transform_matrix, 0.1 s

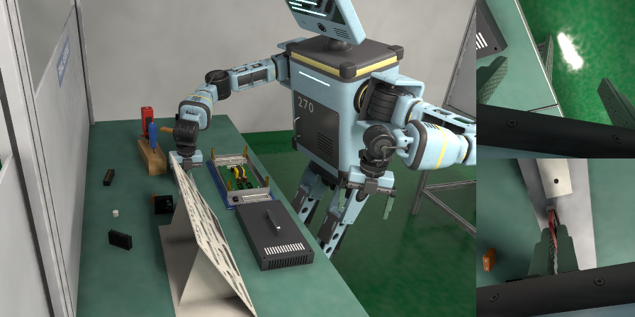R 568 -92 42, 3 -1 -100, -98 21 -4, 6. L 262 451 184, 1 1 -100, -74 68 0, 110. Base. Camera 1036 1076 806, -45 -76 -46, -88 48 6
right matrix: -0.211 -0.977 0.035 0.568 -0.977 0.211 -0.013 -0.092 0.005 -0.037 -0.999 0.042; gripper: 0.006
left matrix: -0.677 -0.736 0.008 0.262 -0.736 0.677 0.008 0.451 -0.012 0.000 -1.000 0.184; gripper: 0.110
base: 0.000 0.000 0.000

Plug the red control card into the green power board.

right matrix: -0.212 -0.977 0.035 0.568 -0.977 0.211 -0.013 -0.092 0.005 -0.037 -0.999 0.046; gripper: 0.000
left matrix: -0.677 -0.736 0.008 0.262 -0.736 0.677 0.009 0.451 -0.012 0.000 -1.000 0.184
